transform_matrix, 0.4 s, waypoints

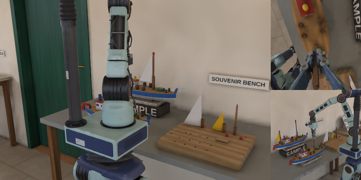R 402 248 220, 0 0 -100, 100 1 0, 7. Base. Camera -812 -680 609, 79 55 -26, 57 -82 -1
matrix: -0.008 1.000 -0.003 0.402 1.000 0.008 0.005 0.248 0.005 -0.003 -1.000 0.220; gripper: 0.007
base: 0.000 0.000 0.000

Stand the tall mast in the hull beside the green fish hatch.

matrix: -0.007 1.000 -0.002 0.402 1.000 0.007 0.003 0.248 0.003 -0.002 -1.000 0.211; gripper: 0.000
